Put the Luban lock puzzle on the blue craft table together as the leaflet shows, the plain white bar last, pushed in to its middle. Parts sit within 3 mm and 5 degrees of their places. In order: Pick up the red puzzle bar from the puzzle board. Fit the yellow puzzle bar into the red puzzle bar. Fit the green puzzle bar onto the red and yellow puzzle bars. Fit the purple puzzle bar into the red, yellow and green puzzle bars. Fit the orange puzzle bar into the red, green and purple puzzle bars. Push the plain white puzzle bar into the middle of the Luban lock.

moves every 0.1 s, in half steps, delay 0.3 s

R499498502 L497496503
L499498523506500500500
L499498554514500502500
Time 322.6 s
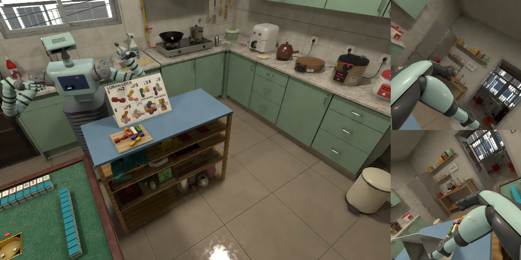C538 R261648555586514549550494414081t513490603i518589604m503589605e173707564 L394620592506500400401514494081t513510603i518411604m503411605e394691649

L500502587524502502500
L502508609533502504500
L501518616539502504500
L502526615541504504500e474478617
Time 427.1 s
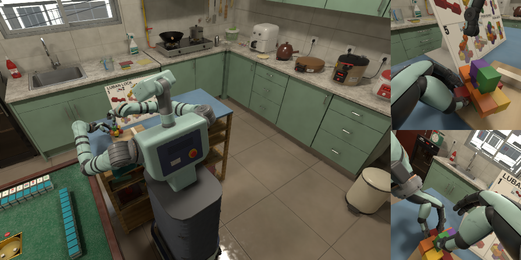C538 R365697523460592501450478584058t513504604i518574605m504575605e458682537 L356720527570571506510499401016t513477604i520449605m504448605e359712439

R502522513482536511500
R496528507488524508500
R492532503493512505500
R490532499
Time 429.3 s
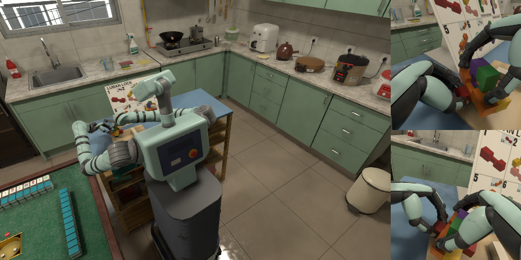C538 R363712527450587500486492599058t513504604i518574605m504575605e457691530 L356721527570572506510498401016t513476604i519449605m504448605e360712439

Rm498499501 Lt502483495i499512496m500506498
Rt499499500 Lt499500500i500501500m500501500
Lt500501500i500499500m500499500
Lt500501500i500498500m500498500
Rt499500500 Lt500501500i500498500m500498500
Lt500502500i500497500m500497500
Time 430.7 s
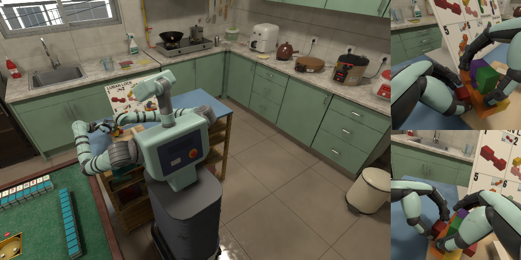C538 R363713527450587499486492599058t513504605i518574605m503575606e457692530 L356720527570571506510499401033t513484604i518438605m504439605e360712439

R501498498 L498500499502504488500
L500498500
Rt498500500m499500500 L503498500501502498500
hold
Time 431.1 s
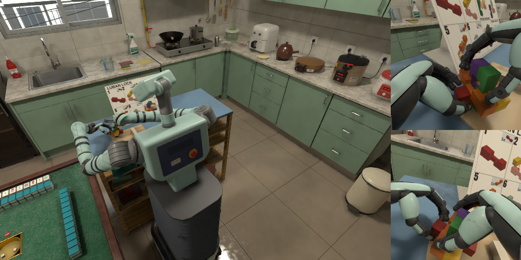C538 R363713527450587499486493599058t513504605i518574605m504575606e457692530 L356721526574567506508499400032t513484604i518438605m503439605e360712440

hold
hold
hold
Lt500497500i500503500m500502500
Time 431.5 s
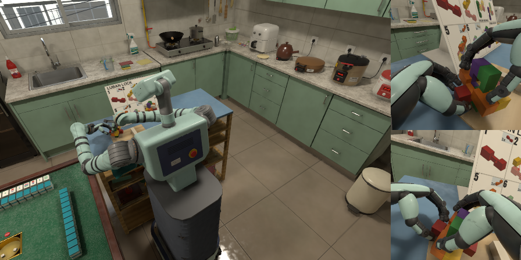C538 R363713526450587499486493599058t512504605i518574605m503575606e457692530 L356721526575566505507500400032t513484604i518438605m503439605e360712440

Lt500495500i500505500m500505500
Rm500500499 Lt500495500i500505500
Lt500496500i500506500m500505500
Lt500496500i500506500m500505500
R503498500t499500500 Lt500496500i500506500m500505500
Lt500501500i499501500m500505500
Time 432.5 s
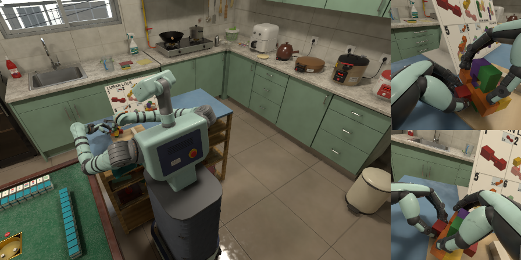C538 R363713527450587499486493599058t512504605i518574605m504575604e457692530 L356721526575566505507500400019t513479605i518447606m503447606e360712440

Lt504466484i498523489
Rt500501500
hold
Rt500501501
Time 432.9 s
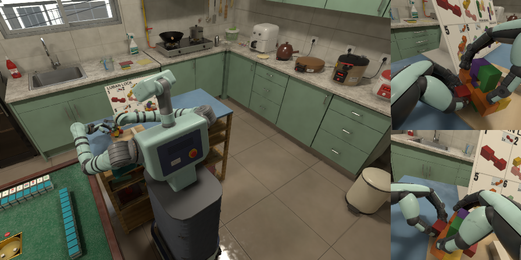C538 R363713527450587499486493599058t513504604i518574605m504575605e457692530 L356721526575566505507500400016t513476604i518448605m504447605e360712440

Lt505467484m500512495
Rt499501501m499500500
hold
hold
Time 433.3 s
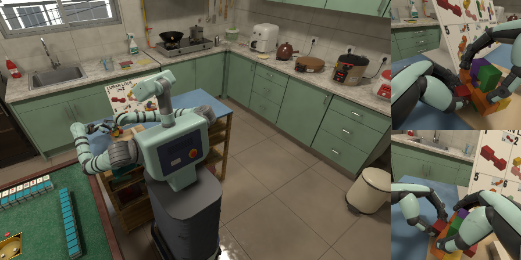C538 R363713527450587499486493599058t513504604i518574605m504575605e457692530 L356721526575566505507500400016t513476604i519448605m504447605e360712440

hold
Lt504467484
hold
hold
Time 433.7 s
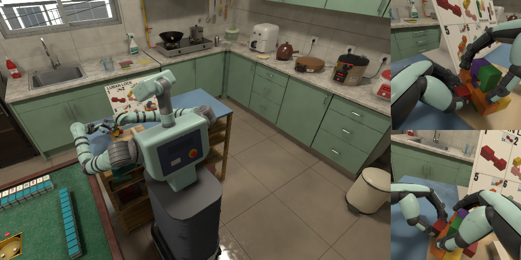C538 R363713527450587499486493599058t513504605i518574605m503575605e457692530 L356721526575566505507500400016t514476604i519448605m504447605e360712440

Rt499500499
Rm501500500
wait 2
R504492498t499498500i500502500m500502500
R506484500
R513470500e502488510
R521458500t500499500e504486514
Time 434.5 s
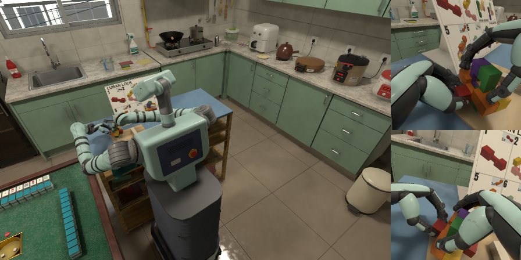C538 R363713527450587499486493599058t513504604i518574605m504575605e457692530 L356721526575566505507500400016t514476604i519448605m504447605e360712440

R528454498505492497500
R534460497514482493500t501500500
R536470494520470488500
R536482494524462487500
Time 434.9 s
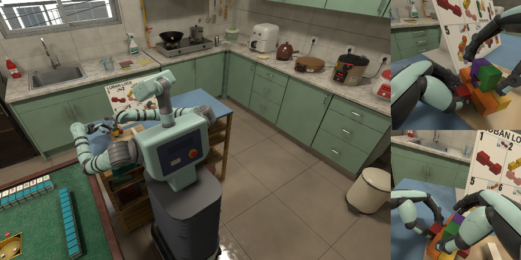C538 R365707527450587499486492599062t512502604i518576605m504576605e457690531 L356721526575566505507500400016t514476604i519448605m504447605e360712440

R536490494527458486500
R535496493529458485500
R532500493529458485500e533478536
R532504493527458484500e534476537
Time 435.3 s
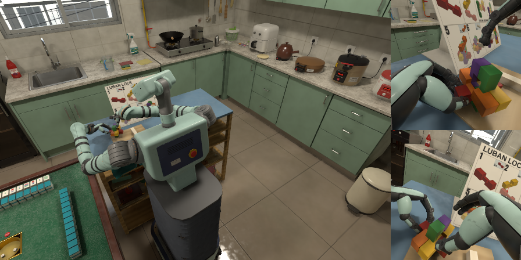C538 R373701526458590503461479589062t513502604i518576605m504577605e464688540 L356721526575566505507500400016t514476604i519448605m504447605e360712440

R531508495527458484500e535480533
R529510496527458486500e533484529
R529512496527460486500e535484527
R531516495527460484500
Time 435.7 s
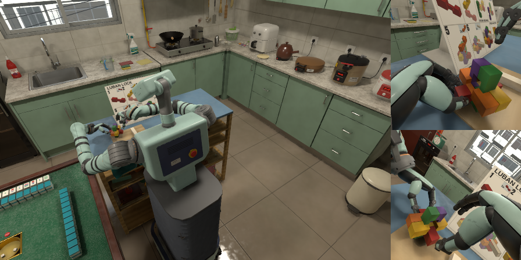C538 R379702525465593510435468569062t513502604i518576605m504577605e470684546 L356721526575566505507500400016t514476604i519448605m504447605e360712440

R528518495527458484500
R528518495526458485500
R528518495527458486500
R528518495529458485500
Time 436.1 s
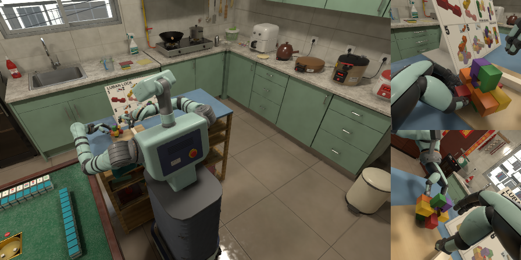C538 R386706524472593522412466534062t513502604i518576605m504577605e479680553 L356721526575566505507500400016t514476604i519448605m504447605e360712440

R527518496527460484500
R527518496527460484500
R528518495527458486500e521470513
R529516496527458486500
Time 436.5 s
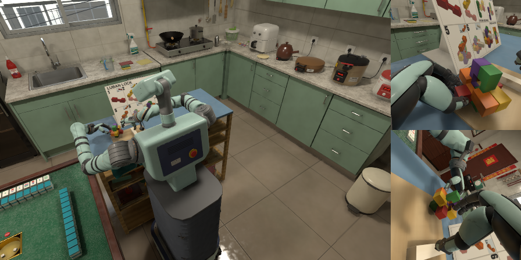C538 R392711523473591533404473497062t513502604i518576605m504577605e485676556 L356721526575566505507500400016t513476604i519448605m504447605e360712440

R529514496527460484500
R528512495526462485500
R520508496518472489500
R513502498511484493500
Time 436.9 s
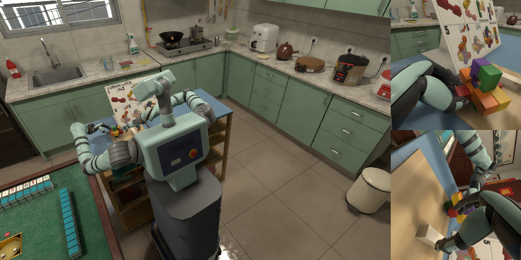C538 R397715523471585543408488462062t513502604i518576605m504577605e489669559 L356721527575566505507500400016t513476604i519448605m504447605e360712440

hold
R504498498500498500500
hold
hold
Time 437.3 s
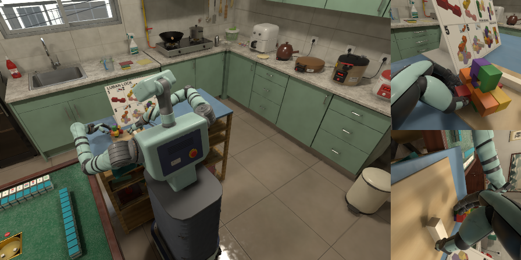C538 R401717522468582548416500446062t513502604i518576605m504577605e490666559 L356721526575566505507500400016t514476604i519448605m504447605e360712440

R500510503t500504500i500496500m500497500
R498522506501500498500t500510500i500490500m500492500
R496528507t500507500i500493500m500489500
R496528507t500506500i500494500m500495500
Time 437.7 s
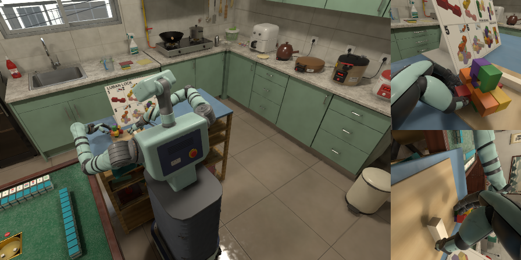C538 R401717522468582548416499445062t513502604i518576605m504576605e490667559 L356721526575566505507500400016t514476604i519448605m504447605e360712440

R498524506t500505500i500496500m500495500
R499518504t500505500m500499500
R500508503t501516498i500490499m500495499
Rt500501500i500499500m500499500
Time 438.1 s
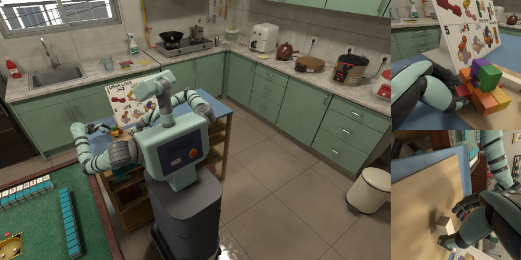C538 R399724524469582548416500445044t513510604i518567605m504567605e490672559 L356721527575566505507500400016t514476604i519448605m504447605e360712440

R501498498
hold
hold
hold
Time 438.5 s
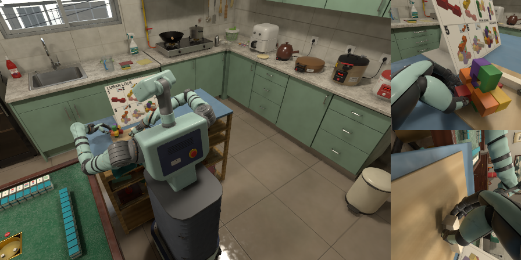C538 R399726525469582548416500445032t513519604i518562605m504564605e490673559 L356721527575566505507500400016t514476604i519448605m504447605e360712440

Rt500504500i500496500m500495500
hold
Ri500496500m500495500
Rt500504500i500496500m500495500
Ri500496500m500495500
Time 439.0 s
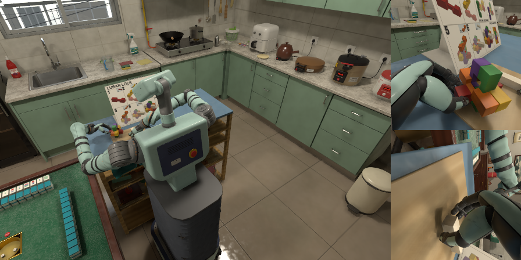C538 R399726525469582548416500445034t513516604i518562605m504562605e490673559 L356721527575566505507500400016t514476604i519448605m504447605e360712440

Rt500504500i500496500m500495500
Rt500504500i500496500m500495500
Ri500496500m500495500
Rt500499500i500496500m500499500
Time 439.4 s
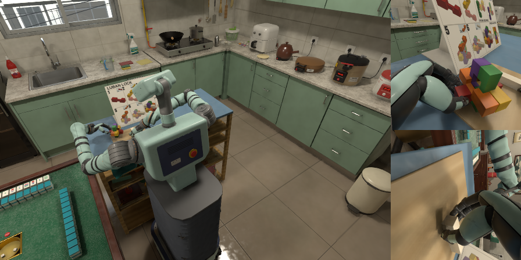C538 R399726525469582548416500445024t513520604i518557605m504556605e490673559 L356721527575566505507500400016t514476604i519448605m504447605e360712440

Ri500496500
Rt500507499m500497499
Rt502522494i499490496m500492497
Rt503533486i499483492m500488495
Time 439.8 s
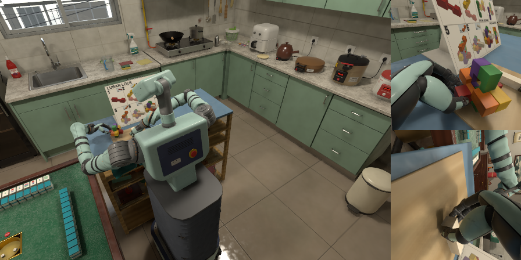C538 R399726525469582548416500445020t513521605i518553605m504553606e490673559 L356721526575566505507500400016t514476604i519448605m504447605e360712440

Rt504534484i499480490m500487494
Rt504534484i499478490m500486494
Rt505533484m501486494
hold
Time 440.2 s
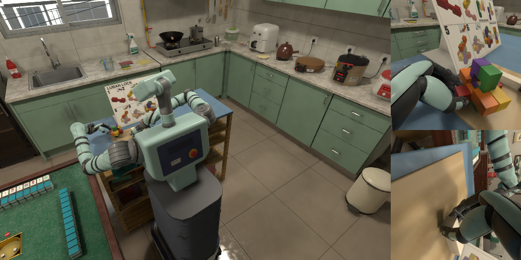C538 R399726525469582548416500445016t513524604i517552605m503552605e490673559 L356721527575566505507500400016t514476604i519448605m504447605e360712440

hold
Rt504533484
Rt503533484
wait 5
R503484500
R503470500498498499500
R504462498500490494500
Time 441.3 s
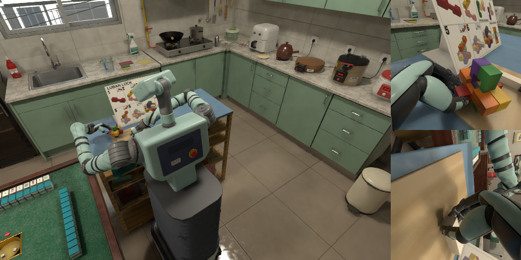C538 R399726525469582548416500445015t514524604i519552605m504552605e490673559 L356721527575566505507500400016t514476604i519448605m504447605e360712440

R505460497501480490500
R508462491499466486500
R512468486499456483500
R514468483502454486500
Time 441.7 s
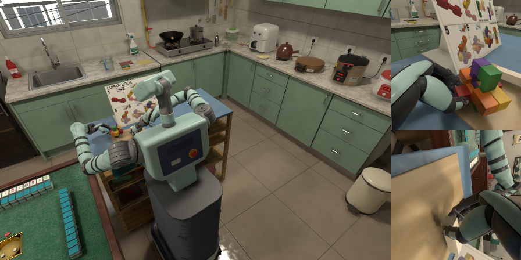C538 R399720525469583546420503441015t514524604i519552605m504552606e490664559 L356721527575566505507500400016t514476604i519448605m504447605e360712440

R514468480502452491500
R514470483501452496500
R513474490498452499500
R507482501496450502500
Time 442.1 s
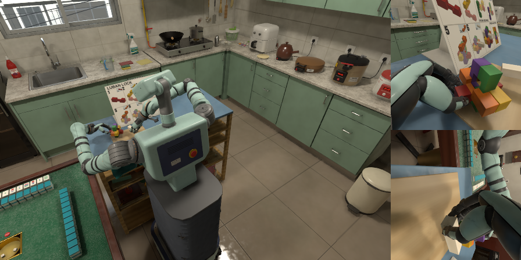C538 R401714521464586536443511418015t514524604i519552605m504552606e490650558 L356721527575566505507500400016t514476604i519448605m504447605e360712440

R501490514495450506500
R494500532491450511500
R488506542488454511500
R490508536489468509500
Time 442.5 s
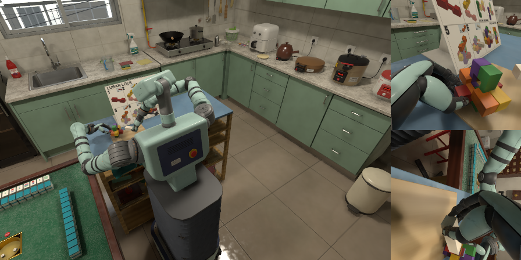C538 R402709520453586520477510403015t514524604i519552605m504552606e493656560 L356721526575566505507500400016t514476604i519448605m504447605e360712440

R492506525494480508500
R497502510
hold
hold
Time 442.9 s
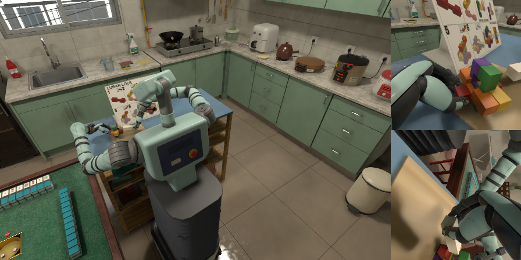C538 R400711527444583498505501400015t514524604i519552605m504552606e492669560 L356721527575566505507500400016t514476604i519448605m504447605e360712440

R493502499499502504500
R479506500498502509500
R474508499
R479508497499502504500
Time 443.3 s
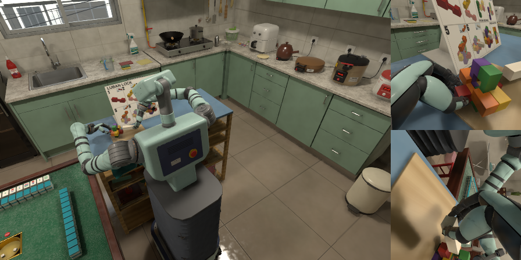C538 R399711528443582497507501400015t514524604i519552605m504552606e491670560 L356721526575566505507500400016t514476604i519448605m504447605e360712440

R486506498499502502500
R493502499
hold
hold
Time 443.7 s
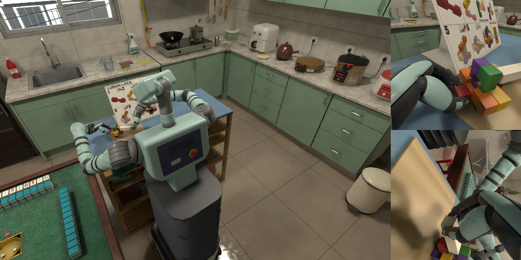C538 R393714528440580496506500400015t514524604i519552605m504552606e488673558 L356721527575566505507500400016t514476604i519448605m504447605e360712440

hold
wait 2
R498498499
R496498499
R496496499
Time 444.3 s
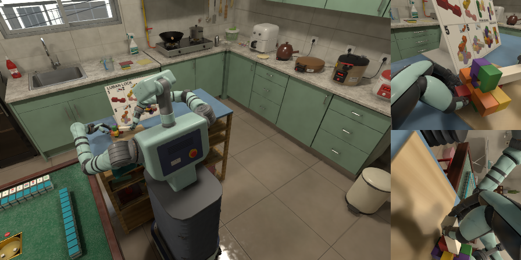C538 R392714528440580496506499400015t514524604i519552605m504552606e487674558 L356721527575566505507500400016t514476604i519448605m504447605e360712440

R494496498
R493498496
R491498498
R493498499
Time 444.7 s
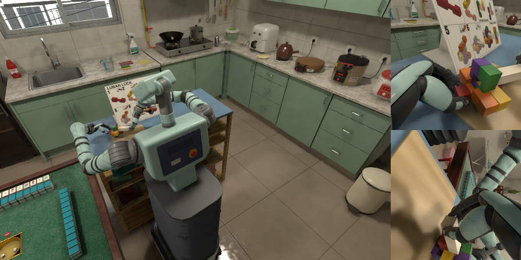C538 R391714528440580496506499400015t514524604i519552605m504552606e485674557 L356721527575566505507500400016t514476604i519448605m504447605e360712440

R491498498
R488498498500500503500
R486498498
R486498498
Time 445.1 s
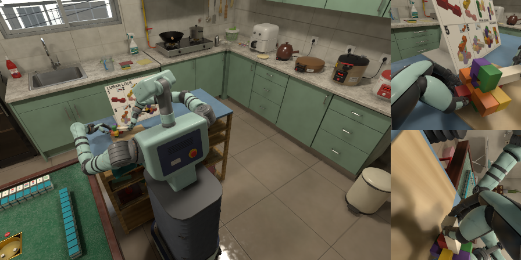C538 R389714528441580496506499400015t514524604i519552605m504552606e484674556 L356721527575566505507500400016t514476604i519448605m504447605e360712440

R484496497e479496490
R484496497e478496489
R481498497e476500488
R481498497
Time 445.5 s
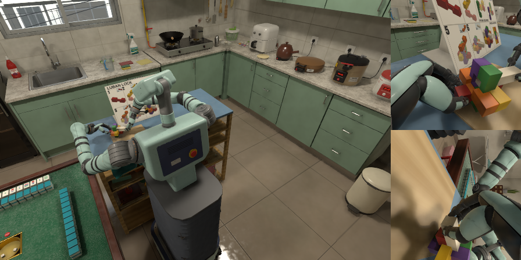C538 R384715528440580496506499400015t514524604i519552605m504552606e479674554 L356721527575566505507500400016t514476604i519448605m504447605e360712440

R480498496502500501500
R479496497
R481498497
R488498498500502503500e482516487
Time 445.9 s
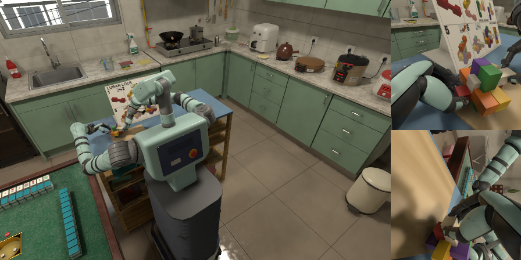C538 R379715527440580496506500400015t514524604i519552605m504552606e474674552 L356721527575566505507500400016t514476604i519448605m504447605e360712440

R493496499e489518488
Re491510492
hold
hold
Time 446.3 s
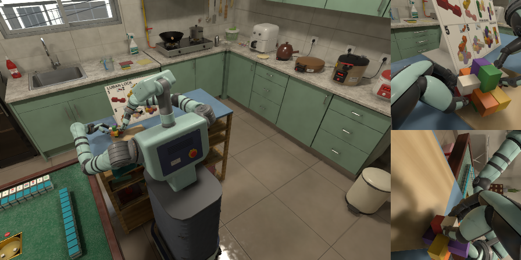C538 R376715527439579496506500400015t514524604i519552605m504552606e471676549 L356721526575566505507500400016t514476604i519448605m504447605e360712440

hold
R504496498500498500500t502518494i499489496m500493497
R504496498501498498500t500499500i500499500m500499500
R501496498500500497500i500501500m500501500
Rt500499500i500502500m500502500
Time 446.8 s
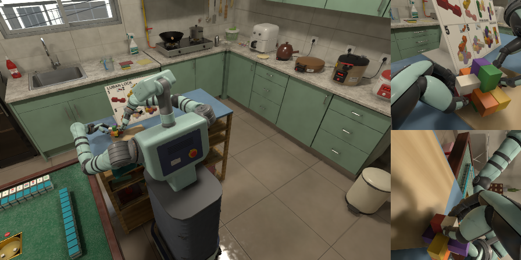C538 R375715527439579496506500400015t514524604i519552605m504552606e471676549 L356721527575566505507500400016t514476604i519448605m504447605e360712440

Ri500502500m500503500
Rt500499500i500503500m500503500
Rt500494500i499508500m500508500
Rt499495500
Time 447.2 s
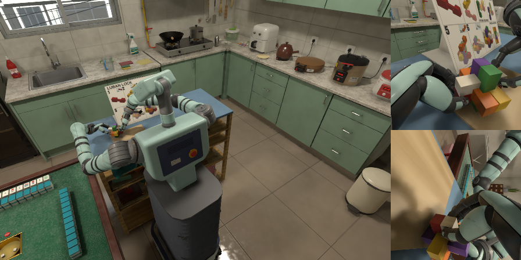C538 R375715527440580496506499400020t514521605i520554605m504554606e470676548 L356721526575566505507500400016t514476604i519448605m504447605e360712440

Ri499504500m499504499
R506496500t499499500i499501500 Lt504474490i498518493m500509497
R508490499 Lt501491498i499506498m500503499
R516482500t500501500 Lt500501500i500499500m500499500
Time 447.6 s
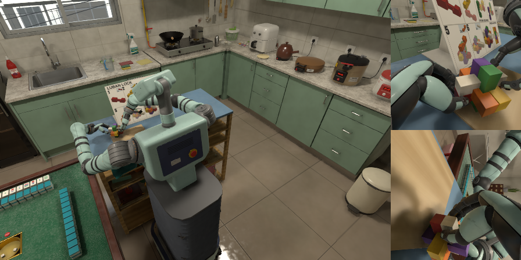C538 R375715527440580496506499400032t513517605i519561605m504562606e470676549 L356721526575566505507500400016t514476604i519448605m504447605e360712440

R526468501 L503496500499500502500t500501500i500499500
R533456502 L503496500500500503500t500501500i500498500m500498500
R536438501500500500500 L501494498500500503500t500501500i500498500m500498500
R537424500 L498492499t500504500i500494500m500494500
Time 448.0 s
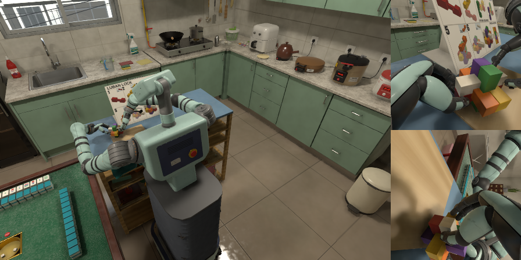C538 R377713527440580496506500400032t513517605i518561605m503562605e473674551 L356721526575566505507500400019t514478605i519447606m504446605e360711440

R534420500e525454516 L488484498500500500500t499506500i499493500m500493500
R531428500 L477474496500500497500t499504500m500495500
R518452500 L465460494
R508478499 L457448495
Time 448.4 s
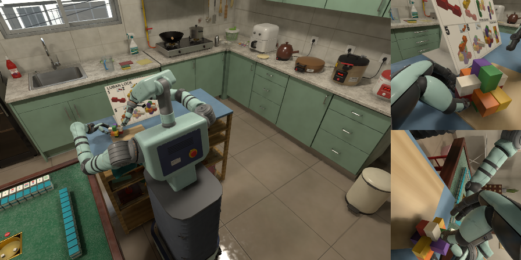C538 R385699528440580496506500400032t513517605i518561605m503562605e480666556 L355720527574567505507500400026t514481605i519442606m504442605e359710441

L456432496
L461422496
L471434497
R504496498 L484454497
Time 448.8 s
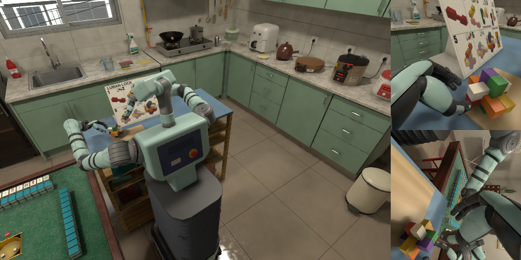C538 R388691528440580496506500400032t513517605i518561605m503562605e482662557 L346711526575565505507499400033t513484605i518438606m504439605e354701444

L494476498t500499500
hold
hold
hold
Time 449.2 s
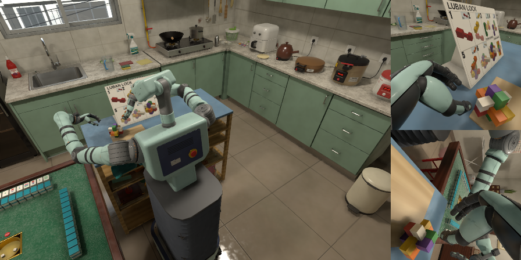C538 R388691528440580496506500400032t513517605i518561605m503562605e482662556 L341700525575566505507499400033t513484605i518438606m504438605e351694445

hold
hold
hold
L504498498
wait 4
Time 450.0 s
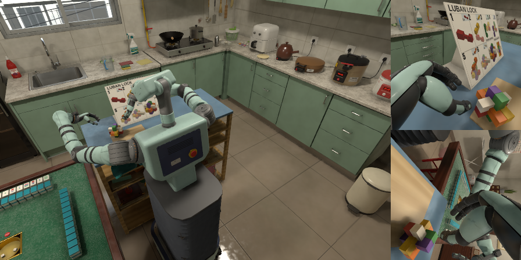C538 R388691528440580496506500400032t513517605i518561605m503562605e482662556 L340700525575566505507499400032t513483605i518438606m504438605e351694445

hold
hold
hold
hold
